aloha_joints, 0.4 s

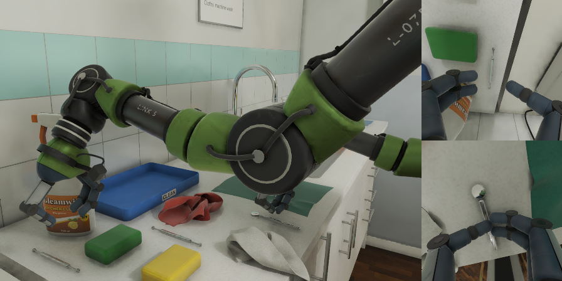R joints -4 -2 108 39 -89 115, 465 -118 18, 1 3 -100, -26 -97 -3, 0, tips 0 -8 129, 12 5 131, -12 5 131. L joints -1 35 69 -40 -97 -91, 700 280 101, 14 0 -99, -5 100 -1, 40, tips 0 29 129, 12 -28 131, -12 -28 131. Torso joints 729. Base. Camera 184 599 381, 53 -81 -24, -84 -55 1
[-0.019, 0.618, 1.197, -0.703, -1.692, -1.587, 0.31, 0.000, 0.029, 0.129, 0.012, -0.028, 0.131, -0.012, -0.028, 0.131, -0.076, -0.037, 1.878, 0.682, -1.555, 2.001, 0.00, 0.000, -0.008, 0.129, 0.012, 0.005, 0.131, -0.012, 0.005, 0.131, 0.729, 0.000, 0.000, 0.000]

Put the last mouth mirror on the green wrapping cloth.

[-0.018, 0.618, 1.198, -0.703, -1.692, -1.587, 0.31, 0.000, 0.029, 0.129, 0.012, -0.028, 0.131, -0.012, -0.028, 0.131, -0.087, -0.032, 1.869, 0.710, -1.598, 1.941, 0.00, 0.000, -0.010, 0.129, 0.012, 0.008, 0.130, -0.012, 0.008, 0.130, 0.729, 0.000, 0.000, 0.000]
